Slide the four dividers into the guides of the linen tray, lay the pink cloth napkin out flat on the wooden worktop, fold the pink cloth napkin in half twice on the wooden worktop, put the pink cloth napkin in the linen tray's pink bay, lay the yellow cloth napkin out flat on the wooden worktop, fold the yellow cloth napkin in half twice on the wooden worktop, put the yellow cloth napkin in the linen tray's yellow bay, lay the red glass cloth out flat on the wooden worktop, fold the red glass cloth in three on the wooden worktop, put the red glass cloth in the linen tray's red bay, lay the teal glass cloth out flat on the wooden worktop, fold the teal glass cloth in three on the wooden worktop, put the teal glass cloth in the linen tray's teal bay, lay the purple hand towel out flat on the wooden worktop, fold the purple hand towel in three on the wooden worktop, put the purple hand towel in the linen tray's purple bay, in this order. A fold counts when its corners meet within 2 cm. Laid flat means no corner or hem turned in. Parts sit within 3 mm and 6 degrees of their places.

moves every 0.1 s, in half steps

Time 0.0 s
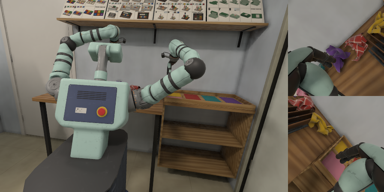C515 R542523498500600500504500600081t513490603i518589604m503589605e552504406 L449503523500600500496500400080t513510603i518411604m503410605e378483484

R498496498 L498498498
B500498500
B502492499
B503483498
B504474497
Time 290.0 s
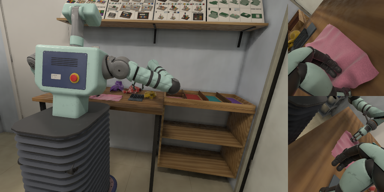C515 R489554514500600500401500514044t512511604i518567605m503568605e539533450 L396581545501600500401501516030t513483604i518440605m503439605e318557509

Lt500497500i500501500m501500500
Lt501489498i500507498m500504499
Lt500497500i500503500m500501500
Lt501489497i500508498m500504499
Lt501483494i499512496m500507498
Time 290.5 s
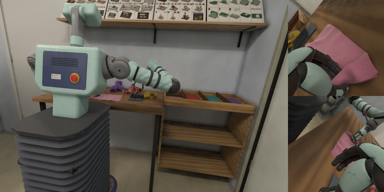C515 R489554514500600500401500514044t512511604i518567605m503568605e539533450 L397581545501600500401501516019t513475604i518445605m504442605e318558509

Lt501485495i499511497
L500500498t500495499i500503500m500502500
L500500498t499502502i500500501
L498500498t499504502i500499501
Li500498501m500500501
Lt500504501
Li500497501m500499501
L500502498t500503501
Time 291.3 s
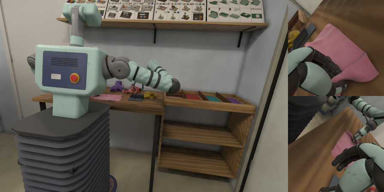C515 R489554514500600500401500514044t512511604i518567605m503568605e539533450 L397582545501600500401501516008t513471603i517452603m504447604e318558509

L502502498t500503501
L502502498i500496501
Lt500504501i501495501m500498501
L502500498t500505501i501494501m500497501
hold
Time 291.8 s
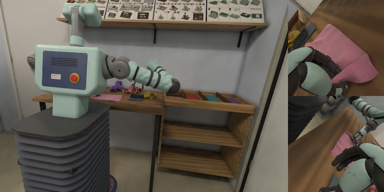C515 R489554514500600500401500514044t512511604i518567605m503568605e539533450 L397581545501600500401501516013t513473604i518448604m504446604e319558509

L502502498t500499500i500498501m500499501
Lt500492498i500503500m500502500
L500500498t501483495i499509498m500505499
Lt502480492i499511496m500506498
Lt501488496i500508498m500504499
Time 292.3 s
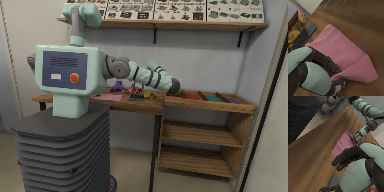C515 R489555514500600500401500514044t512511604i518567605m503568605e539533450 L398582545501600500401501516002t514465602i517451604m504449604e319558509

L500500498t500495499i500504499m500502500
L502500498t501489496i500508497m500503499
Lt501490496m500503499
L500502498t500493498i500505499m500502500
L502502498t500496499i500503499m500501500
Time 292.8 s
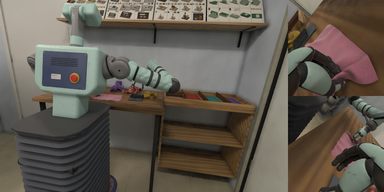C515 R489554514500600500401500514044t512511604i518567605m503568605e539533450 L398582544501600500401501516001t514465602i518452604m504451604e319558510

Lt500498500i500502500
L502502498t500499500i500501500
Lt499500500i500499501m500499501
Lt499501500
Li500498501
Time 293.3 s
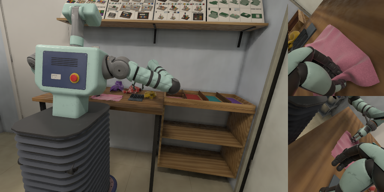C515 R489554514500600500401500514044t512511604i518567605m503568605e539533450 L399581544501600500401501516002t513467603i518453604m504451604e320558510

Lt500501501i500497501
hold
L498500498t500496499i499500500m500500501
Lt501490497i500505499m500502500
Lt501488495i500507498m500503499
L498500498m500503499
L498498498t501487495i499507497m500504499
hold
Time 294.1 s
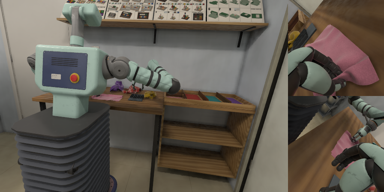C515 R489554514500600500401500514044t512511604i518567605m503568605e539533450 L399581544501600500401501516001t513466603i518453604m504452604e320558510

hold
hold
Li500508497
L500494500500500502500
R503496496 L506484499501500506500
R507496493 L510470499501500512500
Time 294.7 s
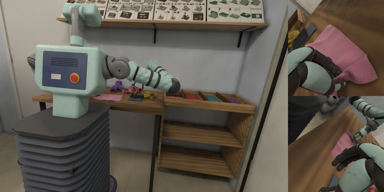C515 R489554514500600500401500514044t512511604i518567605m503568605e539533449 L399581544499600500401499516000t513466604i517453604m504453604e320556511

R509494493 L516460496504500518500
R511494493 L521454493505500522500
R511496493 L527454493503500524500
R509496493 L532456494503500524500
R509494495 L534460494505500524500
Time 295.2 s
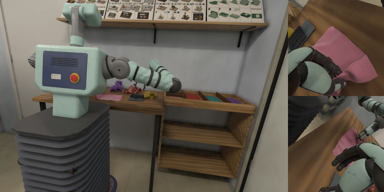C515 R492554512500600500401500514044t512511604i518567605m503568605e540532447 L405569544478597504404478516000t513466604i517453604m504453604e328542525

R509494495500500498500 L536462494505500526500
R509496493 L537464493505500526500
R507496493 L539468491505500524500e566450530
R507494493 L541476491505500524500e571456522
R509494493 L543482491503500524500e575458517
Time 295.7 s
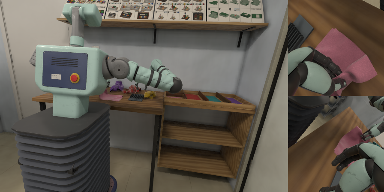C515 R495553511500600500401500514044t512511604i518567605m503568605e540531445 L416561542455589508412454514000t513466604i517453604m504453604e345527534

R509496493 L545490491503500522500
R509496495 L547500490505500522500
R509494495 L549506490505500522500
R507496493 L547514490505500522500
R503496496 L543520493504500520500
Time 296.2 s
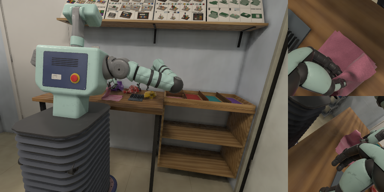C515 R499553510500600500401500514044t512511604i518567605m503568605e541530442 L429562540436576510425435512000t513466604i517453604m504453604e367518535

R502496496 L539522493504502516500
L535526492504502516500
L531528492504500514500
L527524493503500510500
L517516494503502506500
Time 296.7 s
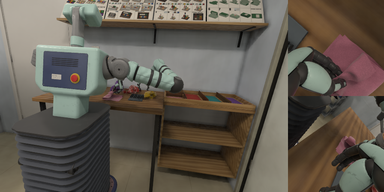C515 R499553510501600500401501514044t512511604i518567605m503568605e541530442 L439569539425565512436424511000t513466604i517453604m504453604e385519528

L505506495
hold
hold
hold
hold
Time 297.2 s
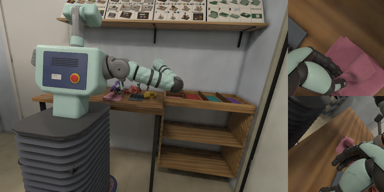C515 R499553510501600500401501514044t512511604i518567605m503568605e541530442 L440570539425564513436424511000t513466604i517453604m504453604e386519527

L504502498
R498496498 L507508495
L511512495500498500500
L511514495
L511516495
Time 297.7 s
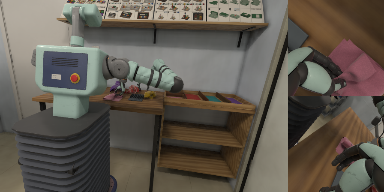C515 R499553510501600500401501514044t512511604i518567605m503568605e541530442 L442573538424564512437423510000t513466604i517453604m504453604e389521525

L509516495
L507514495
L503510496
L500504498
hold
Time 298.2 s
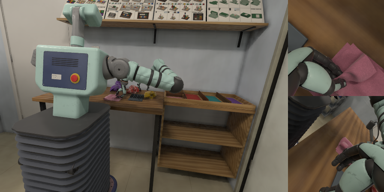C515 R499553510501600500401501514044t512511604i518567605m503568605e541530442 L445577537424564512437423510000t513466604i517453604m504453604e392524523

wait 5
L496496497
hold
hold
hold
L498496500t501488496i500507498
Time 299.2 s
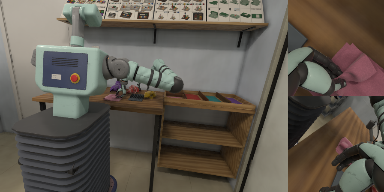C515 R499553510501600500401501514044t512511604i518567605m503568605e541530442 L444577537425564512436424510000t513466604i517453604m504453604e392524523

L498494500500502500500t501495498i500502499m500500499e506488497
Lt500508501i500493501m500492501e506482499
L498494498t500514501i500488501m500488501
L498494498t499516501i500488501
Lt500509500i500493500
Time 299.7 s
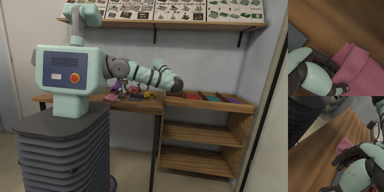C515 R499553510500600500401500514044t512511604i518567605m503568605e541529442 L445577538425564513437423511022t513477605i518443605m504443605e392521523

L498496498t500503500i500498500
hold
hold
L502496498499500494500
L508496497498500486500
L510496497497500478500
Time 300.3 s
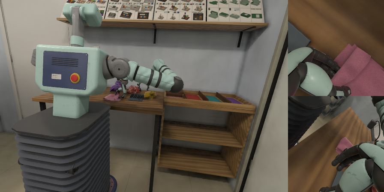C515 R499553510501600500401500514044t512511604i518567605m503568605e541529442 L446577537428568513433427511027t513480605i518441605m504441605e391521524

L510498497495498472500
L511498495494498470500
L513498494497500472500
L514498496497500472500
L514500496494500470500
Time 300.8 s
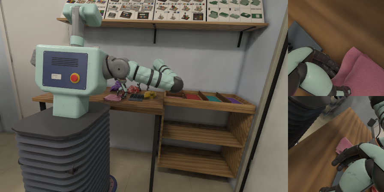C515 R499553510500600500401500514044t512511604i518567605m503568605e541529442 L451577537448585509416447513027t513480605i518441605m504441605e382526528

L514500496494500470500
L514500496495500472500
L516498496495500474500
L516498496497500476500
L514498496498500480500
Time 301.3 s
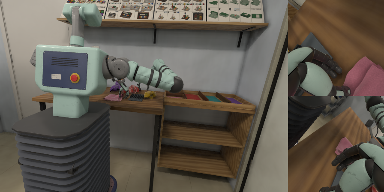C515 R499553510500600500401500514044t512511604i518567605m503568605e541529442 L456578536471596505406471515027t513480605i518441605m504441605e375533528

L514494496498500486500
L511496495499500490500
L507496495499500492500
hold
L498496498500500498500
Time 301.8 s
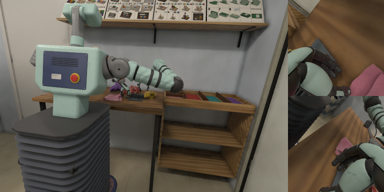C515 R499553510501600500401500514044t512511604i518567605m503568605e541529442 L460578535480598504403479516027t513480605i518441605m504441605e375536527

hold
hold
L500478496t500501500i500499500m500499500
L497458494t500502500i500498500m500498500
L493448493t500504500i500496500m500497500
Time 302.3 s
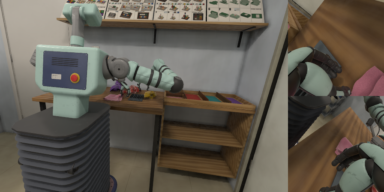C515 R499553510501600500401501514044t512511604i518567605m503568605e541529442 L460574535480598504403480516028t513481605i518440605m503440605e374534528

L487446490t500502500i500498500m500499500
L470452485500500498500t500504500i500497500m500497500
L455462481497500494500t500502500i500499500m500498500
L443470481497500492500t500504500i500497500m500496500
L435474480497500490500t500502500i500499500m500498500
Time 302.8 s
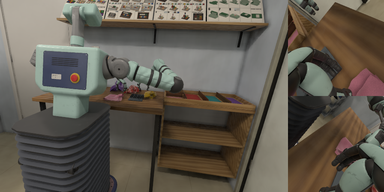C515 R499553510500600500401500514044t512511604i518567605m503568605e541530442 L453563532483599504403483516035t513485605i518437605m503437605e364530532

L433478480497500490500t500503500i500497500m500497500
L431480478497500492500
L431484478497500492500t500502500i500497500m500498500
L431488478497500492500
L429494476497502494500t500501500
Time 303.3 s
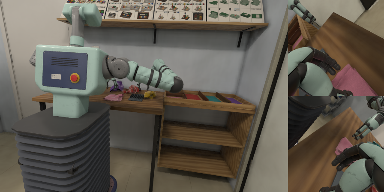C515 R499553510500600500401500514044t512511604i518567605m503568605e541530442 L433558526493600502401493516043t512488605i518433605m503433606e343532532

L429502478497502494500
L433504480497500492500
L435504482497500494500
L444506485498500496500e442518473
L454504487498500496500
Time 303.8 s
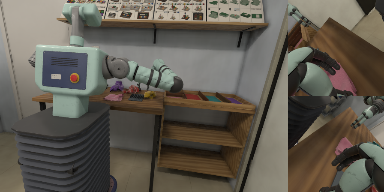C515 R499553510500600500401500514044t512511604i518567605m503568605e541530442 L416559521500600501401500516043t512489605i518432605m503433606e324537526

L473502493
hold
hold
hold
hold
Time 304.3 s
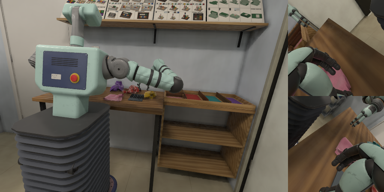C515 R499553510500600500401500514044t512511604i518567605m503568605e541530442 L413560520500600500401500516043t512489605i518432605m503433606e320537524

hold
L510500501500500504500
L527502503503500508500
L537502506504500514500
L543502507504500518500
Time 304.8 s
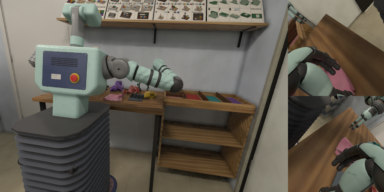C515 R499553510501600500401501514044t512511604i518567605m503568605e541530442 L419561521492600502402492516043t512489605i518432605m503433606e328535528

L547502508504500518500
L549502508504500518500
L550504510504500518500
L550504512504500518500
L550504510504500518500
